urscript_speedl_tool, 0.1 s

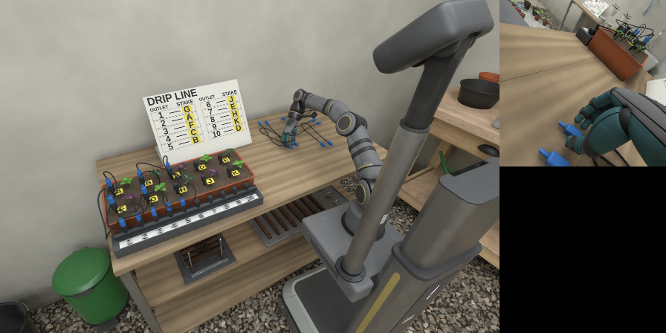R 190 692 1026, 12 99 -12, -74 1 -67, 20, tips 13 23 104, 18 55 105, 4 55 105. Base. Camera 1544, 0 63 78, 100 0 0

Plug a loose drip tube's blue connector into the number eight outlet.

speedl(in_tool([0.003, -0.005, 0.009, 0.00, 0.00, 0.00]), a=5)
rq_move(192)
set_thumb([0.000, 0.000, 0.000])
set_index([0.000, 0.000, 0.000])
set_middle([0.000, 0.000, 0.000])
set_base([0.000, 0.000, 0.00])
